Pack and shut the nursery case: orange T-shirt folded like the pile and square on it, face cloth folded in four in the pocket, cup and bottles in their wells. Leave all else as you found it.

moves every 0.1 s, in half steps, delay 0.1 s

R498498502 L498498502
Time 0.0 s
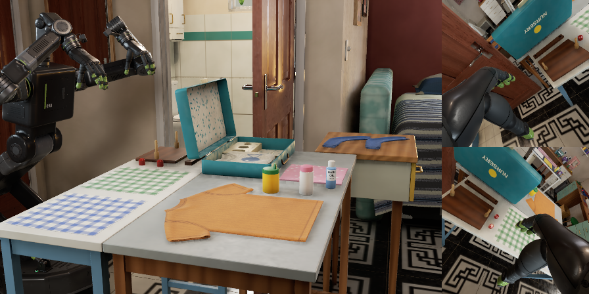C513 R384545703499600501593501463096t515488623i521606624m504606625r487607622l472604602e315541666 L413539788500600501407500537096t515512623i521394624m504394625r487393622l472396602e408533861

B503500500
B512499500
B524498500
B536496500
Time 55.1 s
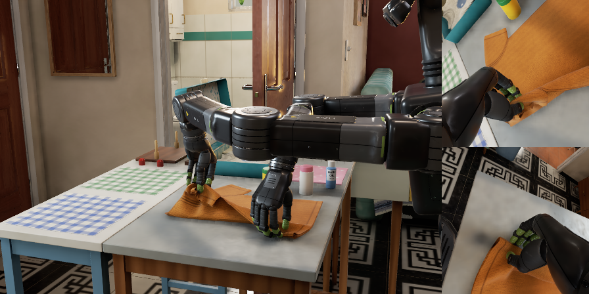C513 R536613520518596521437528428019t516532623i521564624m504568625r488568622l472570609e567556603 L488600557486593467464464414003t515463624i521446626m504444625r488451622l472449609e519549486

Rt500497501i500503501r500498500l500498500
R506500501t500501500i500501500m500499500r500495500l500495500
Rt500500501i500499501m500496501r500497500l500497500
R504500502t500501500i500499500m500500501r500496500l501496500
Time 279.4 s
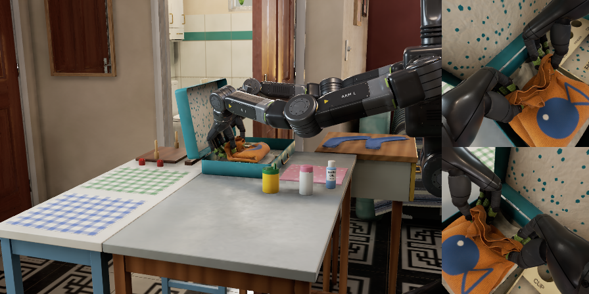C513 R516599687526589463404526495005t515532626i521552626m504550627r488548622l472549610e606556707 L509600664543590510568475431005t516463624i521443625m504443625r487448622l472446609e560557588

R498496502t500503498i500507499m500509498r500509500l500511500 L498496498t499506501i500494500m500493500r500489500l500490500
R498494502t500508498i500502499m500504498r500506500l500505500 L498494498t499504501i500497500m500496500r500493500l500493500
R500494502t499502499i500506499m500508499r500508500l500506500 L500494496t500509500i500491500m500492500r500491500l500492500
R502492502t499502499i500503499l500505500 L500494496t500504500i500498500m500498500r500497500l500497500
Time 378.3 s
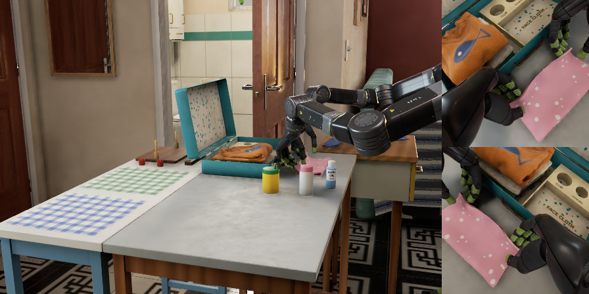C513 R581607691529590467405531503028t515526624i521568625m504568625r488569622l472570610e665565735 L566608654542591505572470437022t515472624i521435625m504435625r487434622l472432609e600566566

R506476499503500508500t500493500i500507500m500507500r500507500l500507499 L505478493503500508500t500507500i500493500m500493500r500493500l500493500
R506474499503500508500t500498500i500501500m500501500r500501500l500502499 L507474495503500510500t500502500i500498500m500498500r501498500l500498500
R508472501503500510500t500493500i500506500m500506500r500506500l500506500 L507468495505500509500t500507500i500493500m500493500r501493500l500493500
R508470499505500509500t500490500i500510500m500510500r500510500l500510500 L507468495505500509500t500511500i500490500m500490500r500490500l501492500
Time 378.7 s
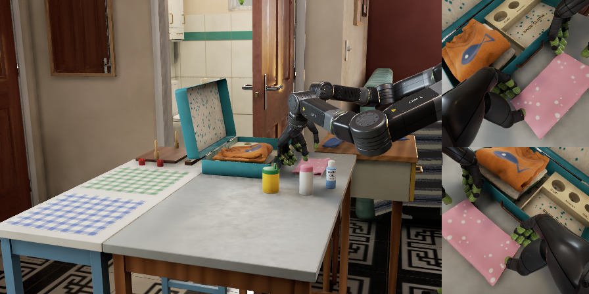C513 R582603691524592469404526504037t515521624i521573625m504573625r488573622l472575609e667564737 L567603653537593507574476437033t515477624i521429625m504429625r487429622l472427609e600566563

R508478499t500487500i500513500m500513500r500513500l501510501 L504478496t500515500i500486500m500486500r500487500l501488500
Rl501506500 Lr500489500
Rl501503500 Lr500494500
Rl500502499 Ll500497500
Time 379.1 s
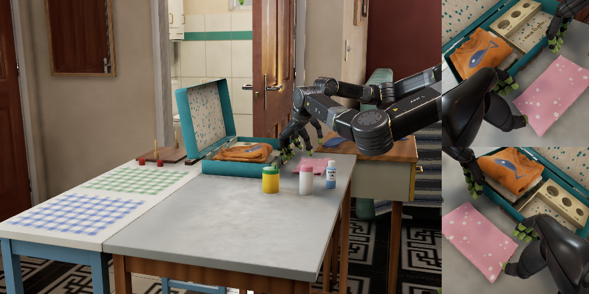C513 R583600691521593470403523504062t514509624i521585625m504585625r488586622l473586610e668563738 L567600653534594509574479436060t515491624i521416625m504416625r488415622l473415609e600565562

hold
R502496496500496502500t501497500i500504500m500503500r500503500l500502500 L502492496500502502500i500499500m500499500r500499500l500498500
R503492492503488506500e498492502 L501484490498504504500l500499500
R505490489507480507500t500495500i500505500m500505500r500505500l500502500 L500474484499508508500t500501500i500498500m500498500r500498500l500498500
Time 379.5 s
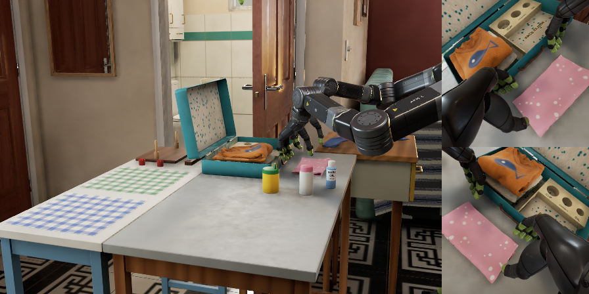C513 R583600691521593471403522502066t515507624i521587625m504587625r488588622l473589609e668563738 L567599653533594509574480436063t515492624i521414625m504415625r488414622l473412609e599565561

R505490489507476509500t500495500i500504500m500505500r500505500l500505498 L500468482499510510500
R505494487505476507500t500495500i500504500m500505500r500505500l500506498 L499466478499510510500t500502500i500498500m500498500r500498500l500499500
R505494487505478507500t500495500i500504500m500505500r500505500l499506498 L501464476499510510500
R504494485507478507500t500496500i500504500m500504500r500504500l499505498 L503462471499510512500t500503500i500498500m500498500r500498500l500497499
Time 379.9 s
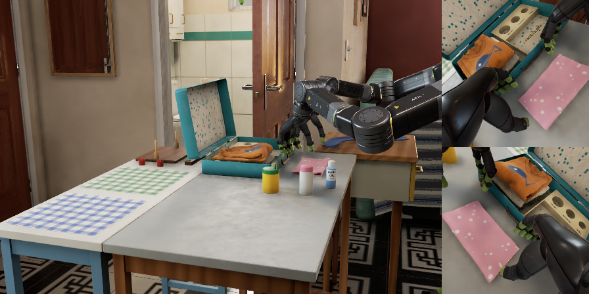C513 R583599689519596478402517487077t515501624i521593626m504593625r488593622l473593608e668562738 L567594648527596506571484431066t515494624i521413625m504413625r487412622l473411609e599562557

R502494486505476507500t500495500i500505500m500504500r500504500l500504498 L503462470499510512500l500498499e499478470
R502494486505476507500t500496500i500505500m500504500r500504500l500504498 L502464468499512512500t500503500i500498500m500497500r500498500l500498499
R502494486505476507500t500496500m500504500r500504500l500504498 L504466467499512512500
R504496485505476507500t500496500i500503500m500504500r500504500l499505498 L504468465500512514500t500502500i500497500m500497500r500498500l500498499
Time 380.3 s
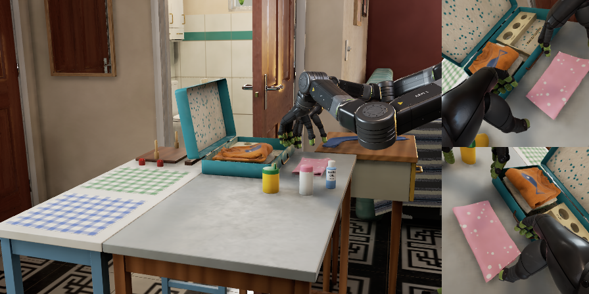C513 R584598687518597484404513474087t515496624i521598626m504597625r487598622l473596606e667562738 L566587643520598504567489427070t515496624i521411625m504411625r487410622l473409608e599559552

R504498485503476508500 L502468464502512514500
R504498485503476508500t500498500i500502500m500503500r500503500l499504498 L502472462501510512500t500502500m500498500r500497500l500498499
R502498484503474508500l500502499 L506474461501510512500i500499500
R500498482503472508500t500498500i500502500m500502500r500502500l500502499 L510476461501510512500t500502500i500498500m500498500r500498500l500498500
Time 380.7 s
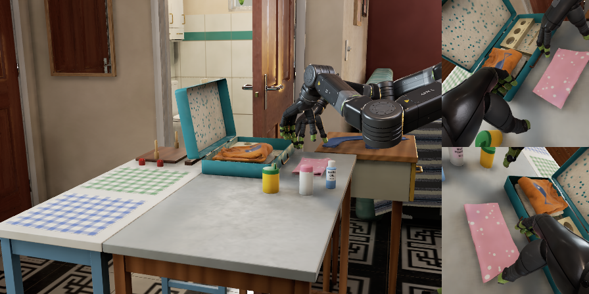C513 R584598684514599490410509456096t515492624i521602625m504602626r487603622l472601604e666562737 L566581635510599503561496421075t515498624i521408625m504408625r487407622l473407607e601556543

R500500482503470508500 L510476461503510512500
R500502480503470508500m500502500r500502499l500501499 L510476461503510510500t500502500i500498500m500498500r500498500l500498500
R500506480503470508500t500499500i500502499 L512480460503510510500
R498508480503470508500i500503499m500502500r500502500l500501499 L514484462501508510500t500502500i500498500
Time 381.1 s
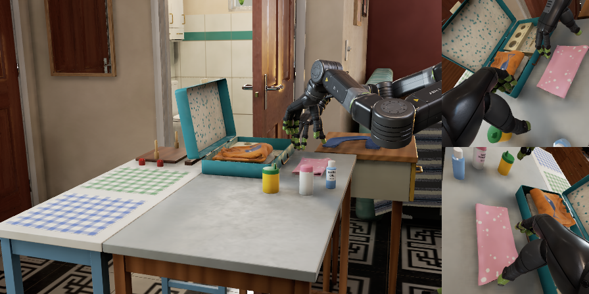C513 R583598680510599495421505439096t515490623i521602626m504604626r487604622l472602604e664563735 L568577627502600505556503417079t515500624i521406625m504406625r487405622l472404607e605554534

R500508480503470508500r500501500 L514486462501506508500m500499500
R500506480501472508500t500498500i500505499m500502500r500501500l499504498 L514488466503506508500r500499500l500498499
R500508484501474506500 L510488469503506506500
R498510484501474506500r500501500 L507492477502504504500
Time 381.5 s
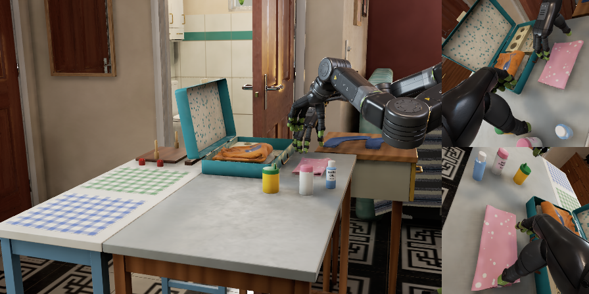C513 R583600677506600498435503424096t515488623i521604625m504606626r487606621l472602604e662564732 L570574620496600506551507415082t514502624i521405625m504405625r487404622l473405607e609553526

R500510482501476506500l500502499 L503494490500502502500
R500512486501480506500 L502498498l499497499
R501512488500482504500
R501512490500484502500
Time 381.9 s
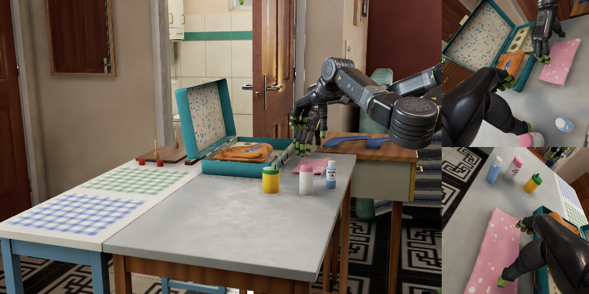C513 R582603673502600500448501415096t515488623i521606624m504606626r487607621l472604602e660565730 L570574617495600507550508414082t514502624i521405625m504405625r487404622l473405607e610552524

R501512492500486502500
R499514492500488502500
R499516492500488502500
R497518492500490502500
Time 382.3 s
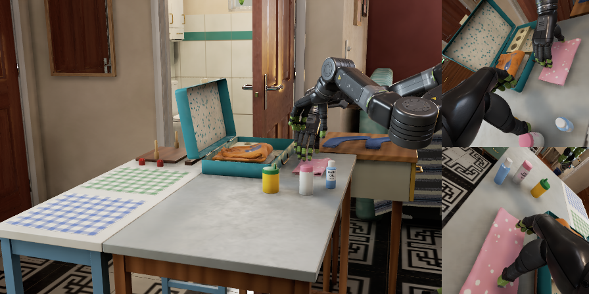C513 R582606672501600500456501410096t515488623i521606624m504606626r487607621l472605602e658566728 L570574617495600507550508414082t514502624i522405625m504405625r487404622l472403606e610552524

R499520492500492502500
R501522494500494502500
R504522496500494502500e498504496
R502518500500496500500
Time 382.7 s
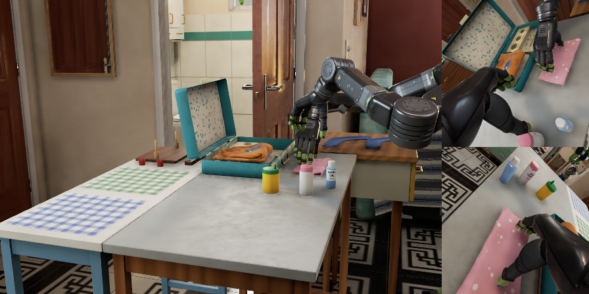C513 R581610670500600500462500408096t515488623i521606624m504606626r487607621l472605602e657568726 L570574617495600507550508414082t514502624i521405625m504405625r487404622l472403606e610552524

hold
hold
hold
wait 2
L502498502
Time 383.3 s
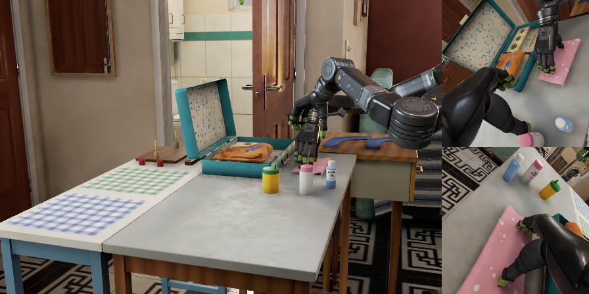C513 R581613670500600500463500407096t515488623i521606624m504606626r487607621l472605602e657568725 L570574617495600507550508414082t514502624i521405625m504405625r487404622l472403606e610552524

R502498504
hold
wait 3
R502502500
R502504500
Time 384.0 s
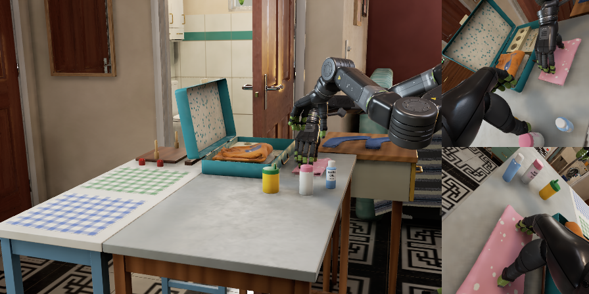C513 R581613670500600500463500407096t515488623i521606624m504607626r487607621l472605602e657568725 L570574617495600507550508414082t514502624i521405625m504405625r487404622l472403606e610552524

R504506500
R504508502
hold
L502498502
